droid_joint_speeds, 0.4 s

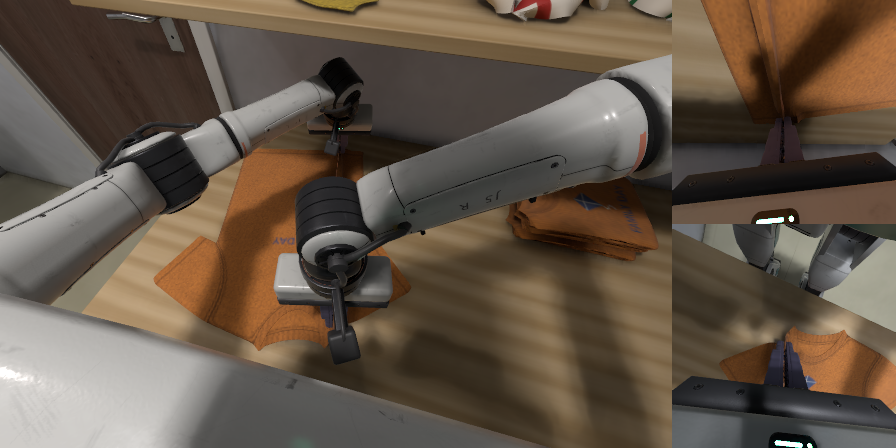R joints 102 -2 -110 111 -86 67 98, 277 56 835, 0 0 -100, -21 98 0, 4. L joints 66 12 -64 54 -143 74 -129, 706 152 811, 46 10 -88, -22 98 0, 3. Torso joints 330. Base. Head 14 54. Camera 140 18 1289, 56 14 -81, 25 -97 0

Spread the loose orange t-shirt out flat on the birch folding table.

[0.14, 0.33, 0.05, 0.41, 0.03, 0.04, -0.23, 1.00, -0.06, 0.12, -0.01, 0.36, -0.07, 0.30, 0.42, 1.00, 0.000, 0.000, 0.000, 0.000, 0.00, 0.00]
